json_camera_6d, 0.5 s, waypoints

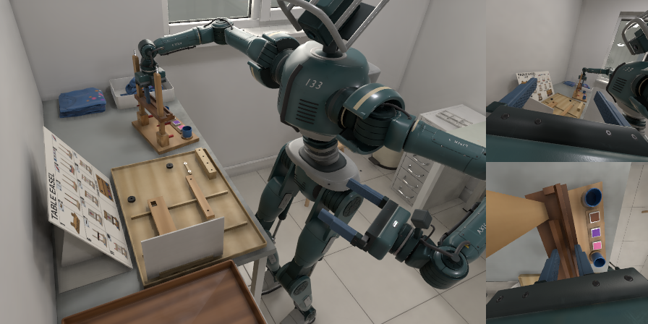R -371 -258 1461, -6 79 61, 80 -33 50, 29. L 192 74 699, -76 -53 38, 63 -44 64, 110. Base. Camera 876, 6 -79 -61
{"right": {"position": [-0.371, -0.258, 1.461], "rotation": [-0.601, -0.513, 0.613, 0.798, -0.330, 0.505], "gripper": 0.029}, "left": {"position": [0.192, 0.074, 0.699], "rotation": [0.166, -0.725, -0.668, 0.630, -0.444, 0.638], "gripper": 0.110}, "base": [0.000, 0.000, 0.000]}

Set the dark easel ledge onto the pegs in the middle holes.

{"right": {"position": [-0.372, -0.248, 1.469], "rotation": [-0.602, -0.512, 0.613, 0.797, -0.331, 0.506], "gripper": 0.000}, "left": {"position": [0.192, 0.074, 0.699], "rotation": [0.166, -0.725, -0.668, 0.630, -0.444, 0.638], "gripper": 0.110}, "base": [0.000, 0.000, 0.000]}
